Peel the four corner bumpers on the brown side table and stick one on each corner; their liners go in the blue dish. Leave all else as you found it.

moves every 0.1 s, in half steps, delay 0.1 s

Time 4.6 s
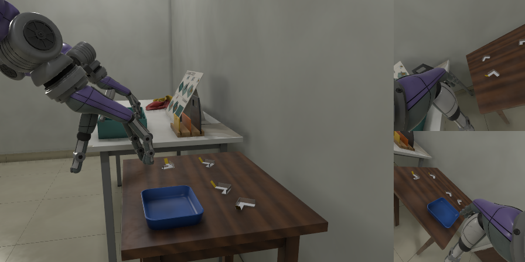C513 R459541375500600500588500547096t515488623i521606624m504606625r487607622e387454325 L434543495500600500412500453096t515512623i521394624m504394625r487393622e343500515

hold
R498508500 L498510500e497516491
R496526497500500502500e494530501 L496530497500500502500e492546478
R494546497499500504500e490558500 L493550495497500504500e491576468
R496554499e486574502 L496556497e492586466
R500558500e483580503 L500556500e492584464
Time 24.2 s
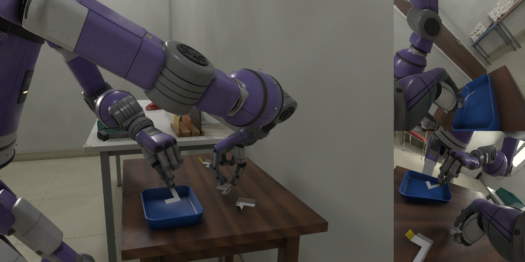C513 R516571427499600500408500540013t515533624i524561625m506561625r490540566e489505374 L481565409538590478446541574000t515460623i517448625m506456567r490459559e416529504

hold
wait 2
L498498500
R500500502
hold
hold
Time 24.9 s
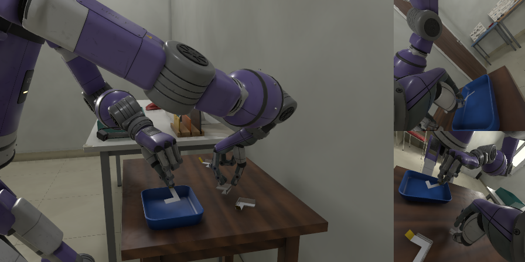C513 R516571427499600500408500540013t515533624i524561625m506561625r490540566e489505374 L481564409538590478446541574000t515460623i517448625m506456567r490459559e415529504

hold
R500506500 Lt500499500i500501500
R500514500 L500498500t500501500i500501500
R500518500 L500486500i500499500
R500516500502500498500 L500474500t500502500i500498500
R500516500 L500468500t500502500i500497500
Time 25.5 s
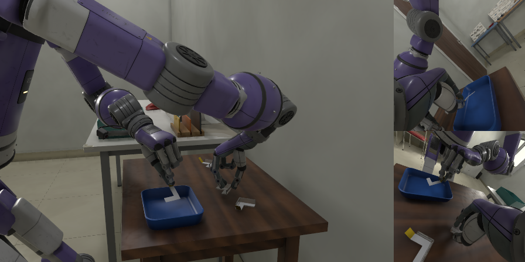C513 R516574427500600500408500540013t515533624i524561625m506561625r490540566e488505375 L481562409538590478446541574000t515461623i516447625m506456567r490459559e416528504

R500514498 L500470500t500503500i499497500
R500508500 L500482500t500505500i499493500m500500502r500501503
L500494500t500505501i499493500m500500505r500501505
Lm500500505r500501505
Lm500501504r500500504
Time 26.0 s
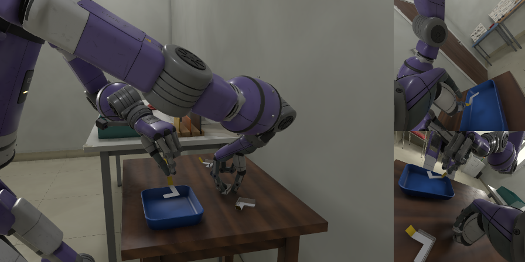C513 R516576427500600501408500540013t515533624i524561625m506561625r490540566e488506376 L481557409538590478446541574004t515467624i516440625m506456570r490460563e418527505

Lm500500502
Lt500502500i500497501m500500502
Lt500511502i500486503m499500511
Lt500526502i503472502m498486535
Lt501536500i506469500m499464547
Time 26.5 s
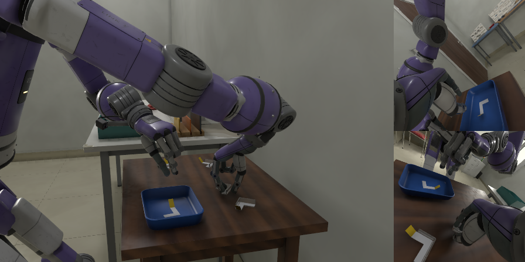C513 R516576427500600501408500540013t515533624i524561625m506561625r490540566e488506376 L481557409538590478446541574016t514474626i516429628m506457580r490460565e418527505

Lt501533497i505472497m499442538r500500501
Li506482496m502456517
Lm502473502
Li502496499m501488499
hold
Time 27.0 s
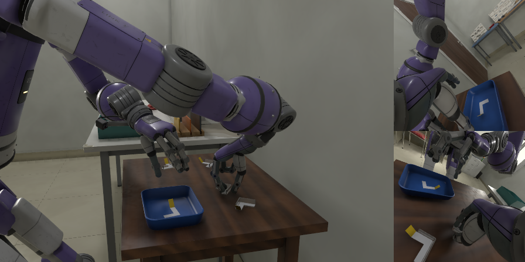C513 R516576427500600501408500540013t515533624i524561625m506561625r490540566e488506376 L481557409538590478446541574096t515511623i524395624m506399625r490460566e418527505

Rt500503500i500498500m500498500 Lm500497500
Rt500505500i500496500m500496500
Rt500505500i500496500m500496500
Rt500505500i500495500m500496500
Rt500505500i500495500m500496500
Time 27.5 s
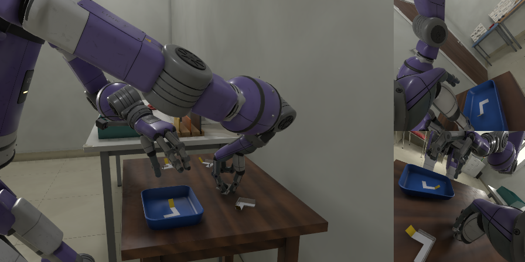C513 R516576427500600501408500540004t515538624i524557625m506557625r490540566e488506376 L481557409538590478446541574096t516512623i524394624m506394625r490460566e418527505

Rt500505500i500495500m500496500
Rt500500499m500498500
Rt500507498i499498499m500498499r500500499
Rt501512495i498496497m500496497r500500497
Rt502517494i498495497m500494497
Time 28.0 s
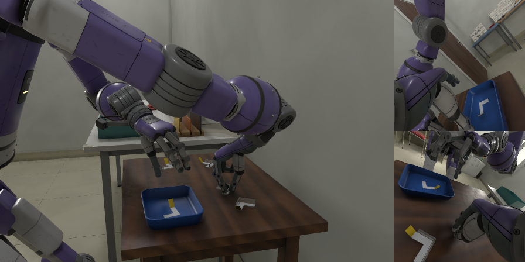C513 R516576427500600501408500540000t515539625i524554626m506554625r490540566e488506376 L481557409538590478446541574096t516512623i524394624m506394625r490460566e418527505

Ri498494498m500494497r500500497
Rt502514495i498493498r500500497
Rr500500497
Rr500500497
hold
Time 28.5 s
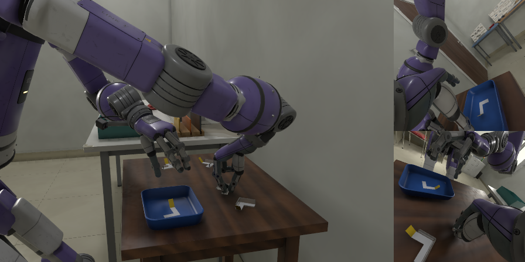C513 R516576427500600501408500540000t515541624i524554625m507555625r490540561e488506376 L481557409538590478446541574096t516512623i524394624m506394625r490460566e418527505

Rr500501497
hold
R500496500 L500498500t499493501i500503501m500503500
R500478500r500501498e507490485 L498486500502502498500t499488501i500508501m500508500
R500460500500502500500e510486475 L496474499507502493500t500485501i500511501m500512500
R499448496501508504500e511486469 L494476501515504486500t500488500i500512500m500512500
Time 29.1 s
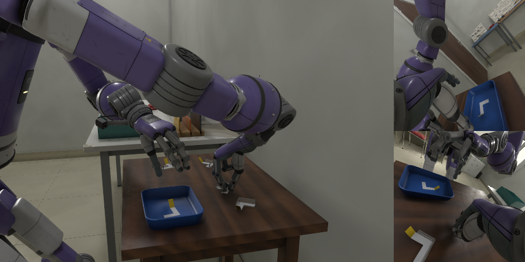C513 R516574427500600501408500540000t515541624i523554626m507555625r490541557e488506374 L481556409538590479446541574093t515505624i524398625m506397625r490460566e418527505

R498446489502514511500e510492467 L490486498520506479500t500488500i500511500m500512500
R496458485501520516500e503498468 L488492498524508476500t500487500i500512500m500512500
R497476483503526519500e499504471 L486496498525508474500t500484500i500512500m500512500
R497486483504528521500e495508471 L488498500527508474500t500487500i500511500m500512500
R495492481504528521500m499493496r500501500 L486500500527506474500t500491500i500512500m500512500
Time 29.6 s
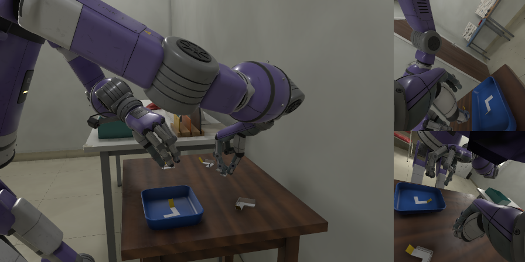C513 R515563424490600503416491553000t515541624i523554626m507555625r490542556e490504366 L479552409554584492458535584052t515484625i523417626m506417625r490460566e418528504

R495494481504528521500 L488502500527506474500t500498500i500510500m500510500
R495494481504528521500 L488500500527508474500t500498500i500505500m500505500
R495496483505528519500 L488500500525508474500m500501500e497502495
R495500481503528519500 L486502500525508474500t501493498i500503499m500503499r500500498
R495498481502528521500 L488502500527508474500t500499500i500502500m500501500r500500499
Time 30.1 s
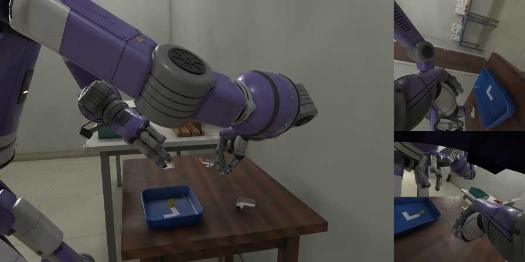C513 R513561420474596511435474572000t515541624i523554626m506554625r490543556e487508357 L476552410572569507471522593032t515476625i523430626m506430625r490460566e416530502

R493496483502528523500 L488504500527508474500t500501500i500501500m500501500r500501500
R491494482502526523500 L487504502527508474500r500500501
R491494482500526522500 L487502502527508474500
R489492484498524524500 L488502500525508474500
R486490485496522526500 L490502500525506474500
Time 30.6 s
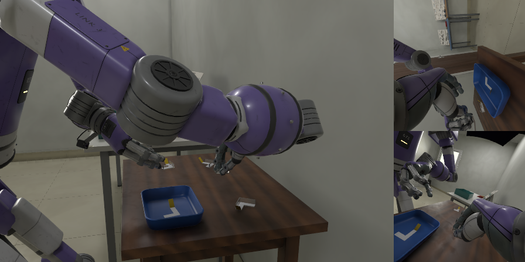C513 R511559415459589521462463585000t515541624i523554626m506554625r490543556e483511349 L473551410587546515481504598029t515475624i523431625m506431625r490460566e414531500

R484486487496522526500 L489504502527506474500e498502498
R482486489493520527500 L487504502527508474500
R479482490491518529500 L489504502527508474500
R477482492489516529500 L489504502524508476500
R475480492487514528500e491496472 L489502504525508474500
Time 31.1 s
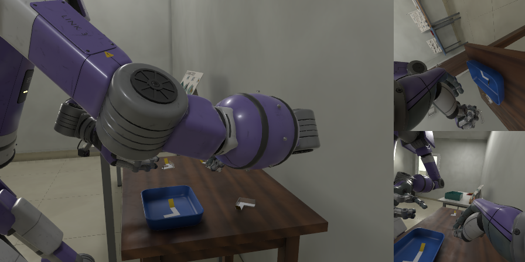C513 R506555412443578525489462592000t515541624i523554626m506554625r490543556e478514341 L471551411597520516487484598030t515475624i523431625m506431625r490460566e412532500

R474478496487510530500e496494477 L489502504525508474500
R474476496487508530500t501513495m499494497 L491504503527506474500
R472476497487506530500 L491504503527506474500
R472474497487506530500 L491502503527508474500
R472476499484504532500 L491502505527508474500
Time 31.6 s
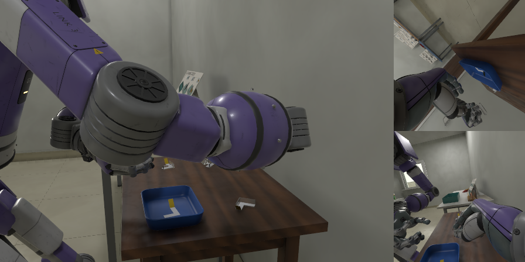C513 R498548410426563523507474596000t515541624i523554626m506554625r490543556e476513335 L468551411599493511487464592030t515475624i523431625m506431625r490460566e411532500

R472476497484504532500 L491502505525508474500e507494505
R472476497485504530500 L491502505525508474500
R472476497485506530500 L495502505525508474500
R474478498487506528500 L499500504524506476500
R478482498490504523500 L512492502524506478500
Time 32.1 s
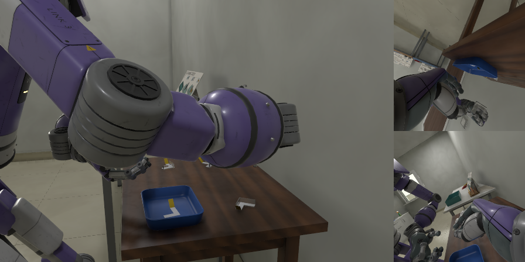C513 R490541410412543518516491598000t515541624i523554626m505554625r490543556e474512331 L466550412595468499483446583030t515475624i523431625m506431625r490460566e412531502

R484488499491502517500 L526486500520506481500
R492492499 L539480499510504490500
R496496499499500504500t501513495i499493497m500495498 L543478495
L529486495
L511496498
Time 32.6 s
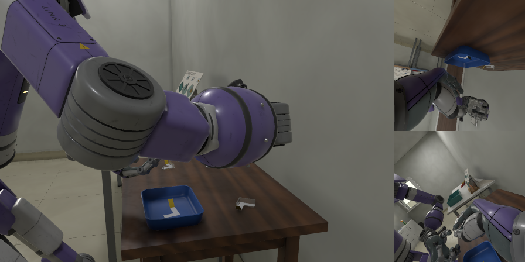C513 R486537409407533518519500598000t515541624i524554625m505554625r490543556e473512329 L473546411589456490478438575030t515475624i523431625m506431625r490460566e417529503

hold
hold
L514498502498494500500e509502493
L528496505498490500500e514504488
L530494503498490502500
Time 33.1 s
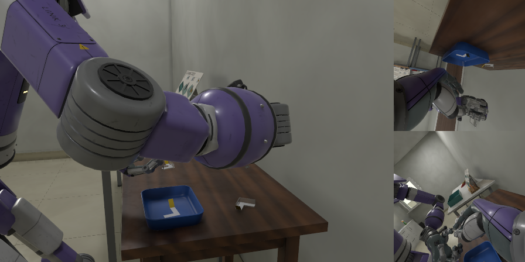C513 R486537409407532518519500598000t515541624i524554625m506555625r490543556e473512329 L475545411589456492477439575030t515475624i523431625m506431625r490460566e418529502

L528494501498492502500
L522492500
L518490499
L510494500
L504498501
